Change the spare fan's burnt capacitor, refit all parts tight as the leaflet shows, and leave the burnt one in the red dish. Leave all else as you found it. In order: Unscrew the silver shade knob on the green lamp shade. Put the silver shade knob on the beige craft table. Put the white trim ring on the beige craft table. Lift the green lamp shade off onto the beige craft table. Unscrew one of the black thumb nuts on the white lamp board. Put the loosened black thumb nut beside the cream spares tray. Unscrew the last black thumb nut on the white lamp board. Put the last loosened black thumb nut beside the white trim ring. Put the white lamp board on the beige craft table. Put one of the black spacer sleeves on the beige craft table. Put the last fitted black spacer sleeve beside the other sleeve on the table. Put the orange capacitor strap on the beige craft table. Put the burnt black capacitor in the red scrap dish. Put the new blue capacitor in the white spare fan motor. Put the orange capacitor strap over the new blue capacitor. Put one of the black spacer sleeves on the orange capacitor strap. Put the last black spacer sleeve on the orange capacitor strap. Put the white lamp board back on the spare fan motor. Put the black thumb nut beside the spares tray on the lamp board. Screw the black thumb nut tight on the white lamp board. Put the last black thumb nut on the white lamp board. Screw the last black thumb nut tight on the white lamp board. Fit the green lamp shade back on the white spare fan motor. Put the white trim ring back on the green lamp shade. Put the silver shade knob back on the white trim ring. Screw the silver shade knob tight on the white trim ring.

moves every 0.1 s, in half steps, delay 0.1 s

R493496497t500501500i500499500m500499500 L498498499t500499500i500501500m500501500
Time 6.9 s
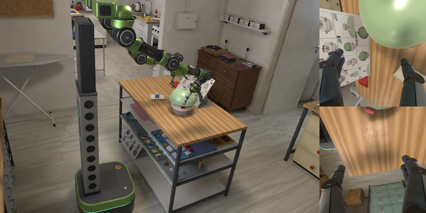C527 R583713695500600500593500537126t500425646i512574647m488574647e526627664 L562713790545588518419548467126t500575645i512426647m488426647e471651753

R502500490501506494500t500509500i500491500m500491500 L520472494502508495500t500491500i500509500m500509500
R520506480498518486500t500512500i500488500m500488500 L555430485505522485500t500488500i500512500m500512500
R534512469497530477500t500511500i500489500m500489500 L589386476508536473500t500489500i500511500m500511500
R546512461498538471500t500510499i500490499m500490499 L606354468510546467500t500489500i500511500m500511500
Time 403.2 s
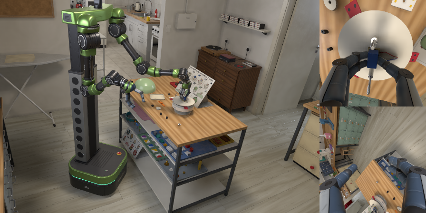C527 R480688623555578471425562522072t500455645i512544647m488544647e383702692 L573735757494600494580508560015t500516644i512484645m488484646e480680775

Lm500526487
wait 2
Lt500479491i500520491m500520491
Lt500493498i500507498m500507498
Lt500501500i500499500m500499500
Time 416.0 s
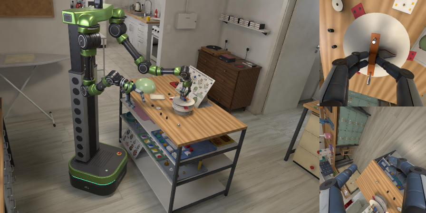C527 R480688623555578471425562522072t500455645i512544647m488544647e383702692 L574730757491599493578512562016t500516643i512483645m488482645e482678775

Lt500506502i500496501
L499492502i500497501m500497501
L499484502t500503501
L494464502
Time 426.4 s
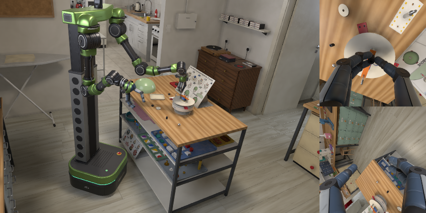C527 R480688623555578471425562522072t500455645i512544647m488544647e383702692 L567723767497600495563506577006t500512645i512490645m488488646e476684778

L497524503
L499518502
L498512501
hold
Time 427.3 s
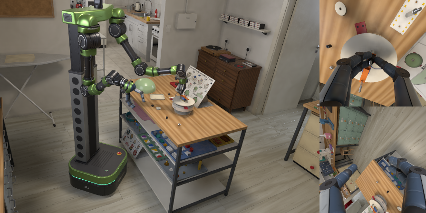C527 R480688623555578471425562522072t500455645i512544647m488544647e383702692 L567728767497600495563506577005t500511645i512490646m488488646e475685778

Lt500502500i500498500m500499500
Lt500503500i500497500m500497500
Lt500504500i500495500m500496500
Lt500508500i500490500m500491500
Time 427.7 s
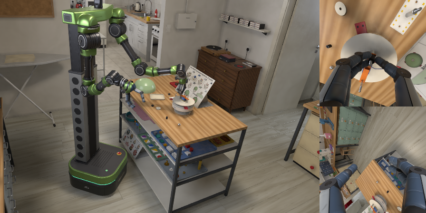C527 R480688623555578471425562522072t500455645i512544647m488544647e383702692 L567728767497600495563506577010t500514645i512488646m488486646e475685778

Lt500508500m500492500
Lt500506501i500493501
hold
Lt500502501
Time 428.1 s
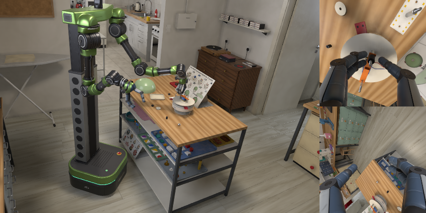C527 R480688623555578471425562522072t500455645i512544647m488544647e383702692 L567728767497600495563506577027t500523645i512479646m488478646e475685778

L498494501t500501500
L498484501i500499500
L498464501
L498442501
L490426486
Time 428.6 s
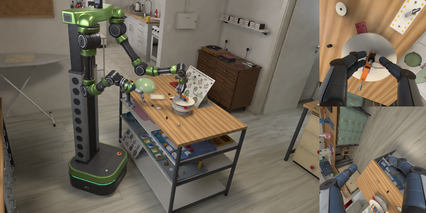C527 R480688623555578471425562522072t500455645i512544647m488544647e383702692 L567726767497600495563506577028t500523645i512478647m488477646e475684778

L475424461
L457448429
L438488398
L427530376499500502500
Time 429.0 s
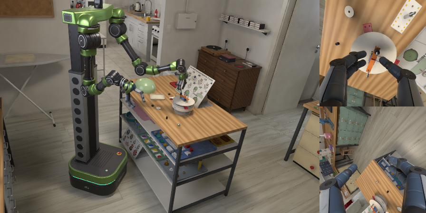C527 R480688623555578471425562522072t500455645i512544647m488544647e383702692 L564715762497600495563506577029t500523645i512477647m488477646e475684776

L423560369
L425580371
L429594376
L431608384
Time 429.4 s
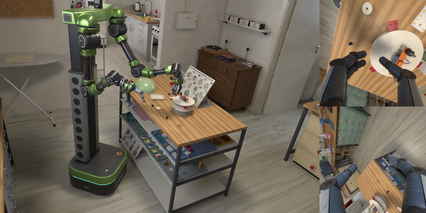C527 R480688622555578471425562522072t500455645i512544647m488544647e383702692 L553722743496600495563506578029t500523645i512477647m488477646e469686769

L435618395498500501500
L444616413
L459602436
L472582456498500501500
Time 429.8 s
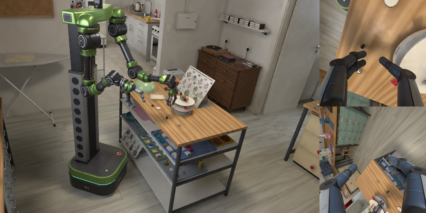C527 R480688622555578471425562522072t500455645i512544647m488544647e383702692 L543740725496600495563507578029t500523645i512477647m488477646e463688764

L480566470
L484552477
L488538485
L491526488
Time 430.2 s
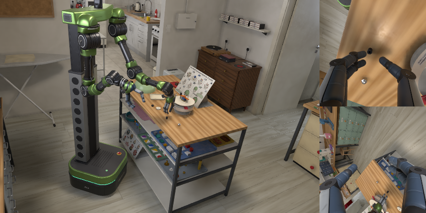C527 R480688622555578471425562522072t500455645i512544647m488544647e383702692 L539752719495600495563507578029t500523645i512477647m488477646e462687761

L494516493
L497510495
L498504499
hold
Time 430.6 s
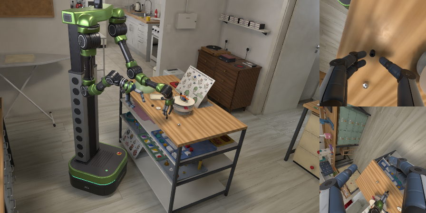C527 R480688622555578471425562522072t500455645i512544647m488544647e383702692 L538756717495600494563507578029t500523645i512477647m488477646e462687760

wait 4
L499498504
hold
hold
hold
L497512503
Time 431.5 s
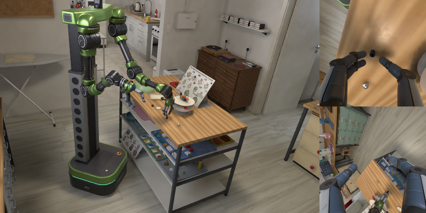C527 R480688622555578471425562522072t500455645i512544647m488544647e383702692 L538756717495600494563507577029t500523645i512477647m488477646e462687760

L495524505
L495532505
L497530505
L499524502
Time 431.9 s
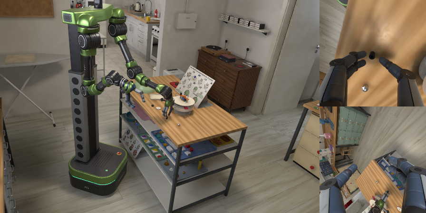C527 R480688622555578471425562522072t500455645i512544647m488544647e383702692 L538759717495600494563507577029t500523645i512477647m488477646e462687760

L499518502
hold
L499506502
hold
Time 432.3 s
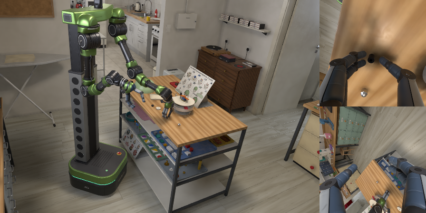C527 R480688622555578471425562522072t500455645i512544647m488544647e383702692 L538763718495600494563507577029t500523645i512477647m488477646e463686759

hold
hold
Lt500496500i500504500m500503500
Lt500489500i500512500m500511500
Li500511500
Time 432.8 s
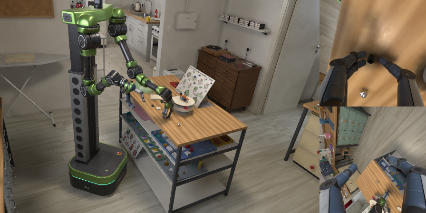C527 R480688622555578471425562522072t500455645i512544647m488544647e383702692 L538763718495600494563507577028t500523645i512478647m488478646e463686759

Lt500497499i500502499m500502500
Lt500494498i500505498m500504499
Lt500499500i500501500m500501500
Lt500495499i500504499m500504499
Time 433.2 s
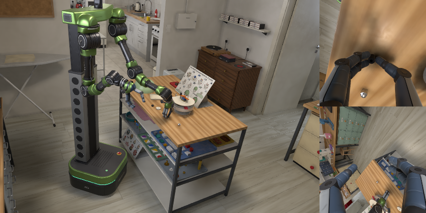C527 R480688622555578471425562522072t500455645i512544647m488544647e383702692 L538763718495600494563507577011t500514645i512486646m488485646e463686759

Lt500493498i500506499m500505499
Lt500491497i500507498m500506498
L499490502m500506498
L499478504t500493497i500506498m500508497
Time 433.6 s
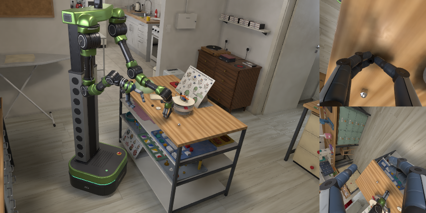C527 R480688622555578471425562522072t500455645i512544647m488544647e383702692 L538763718495600494563507577005t500511644i512489646m488487646e463686759

L509452510
L522426519
L542396535
L560376548
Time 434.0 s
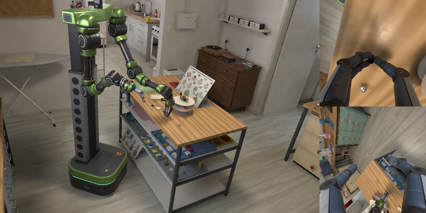C527 R480688622555578471425562522072t500455645i512544647m488544647e383702692 L539757719495600494563507578005t500510644i512490646m488487646e462687761

L575366559
L586366567
L593376573
L601384577
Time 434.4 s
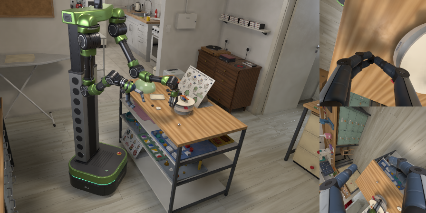C527 R480688622556578471425562522072t500455645i512544647m488544647e383702692 L550738727495600494563508577005t500510644i512490646m488487646e468685763

L606392582
L608400583
L608418583
L603438579
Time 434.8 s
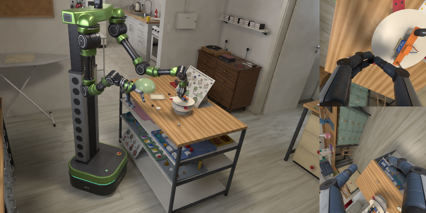C527 R480688622556578471425562522072t500455645i512544647m488544647e383702692 L567721739495600494563508577004t500510644i512490646m488487646e480676765

L575470559
L542496535
L514512515
L501514504
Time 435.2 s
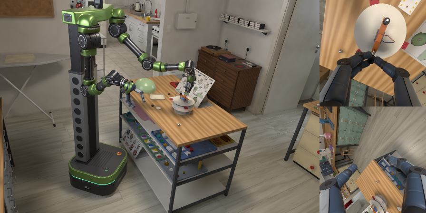C527 R480688623555578471425562522072t500455645i512544647m488544647e383702692 L580714749495600494563508577004t500510644i512490646m488487646e491667768

L496512501
L496510501
hold
L499504502
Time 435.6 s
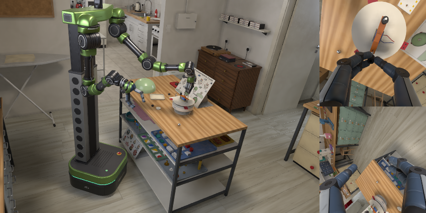C527 R480688623555578471425562522072t500455645i512544647m488544647e383702692 L581716749495600494563507577004t500510644i512490646m488487646e491667768

hold
hold
hold
L498502501
L498506501
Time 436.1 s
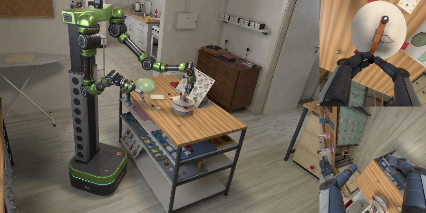C527 R480688623555578471425562522072t500455645i512544647m488544647e383702692 L581717749495600494563507577004t500510644i512490646m488487646e490667768

L498508501501500502500
L498508501
hold
L496504501
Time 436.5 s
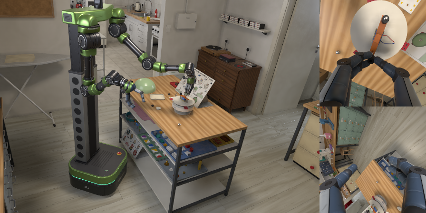C527 R480688623555578471425562522072t500455645i512544647m488544647e383702692 L581718749495600495563508577004t500510644i512490646m488487646e491667768

L496504501
L496506501
L498506501
L498506501
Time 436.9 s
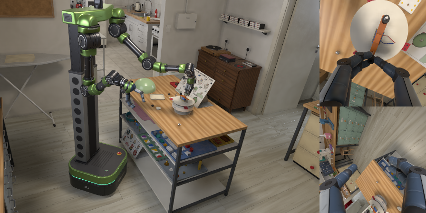C527 R480688623555578471425562522072t500455645i512544647m488544647e383702692 L581719749494600495563508577004t500510644i512490646m488487646e491667768

L498504501
hold
hold
hold
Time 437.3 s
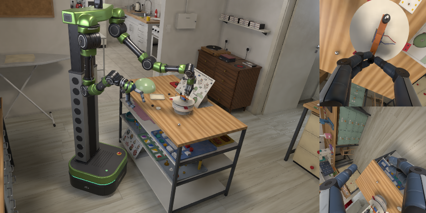C527 R480688623555578471425562522072t500455645i512544647m488544647e383702692 L581720749494600495563508578004t500510644i512490646m488487646e491667768

hold
L499510502
L499520502
L499530502
L496532501
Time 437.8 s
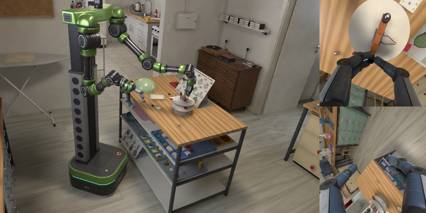C527 R480688623555578471425562522072t500455645i512544647m488544647e383702692 L581722749494600495563508577004t500510644i512490646m488487646e491667768

L498528501
L498522501
L498514501
L498510501
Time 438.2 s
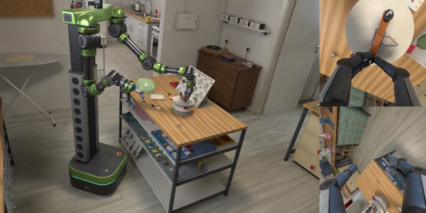C527 R480688623555578471425562522072t500455645i512544647m488544647e383702692 L581727749494600495563508577004t500510644i512490646m488487646e491667768

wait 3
Lt500495498i500505498m500506498
Lt500498499i500502499m500502499
Lt500501500i500499500m500499500
Lt500502500i500498500m500498500
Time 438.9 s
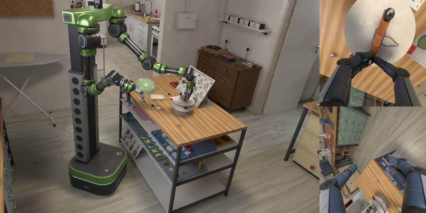C527 R480688623555578471425562522072t500455645i512544647m488544647e383702692 L581728749494600495563508577005t500511644i512490646m488487646e491666768

Lt500503500i500496500m500497500
Lt500504500i500495500m500496500
Lt500513500i500485500m500486500
Lt500512501i500486501m500490501
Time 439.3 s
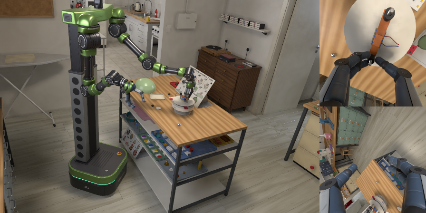C527 R480688623555578471425562522072t500455645i512544647m488544647e383702692 L581728749494600495563508577013t500515645i512485646m488483646e491666768

Li500491501
L497498503m500498500
L497496503t500502500
L497490503
L496478501
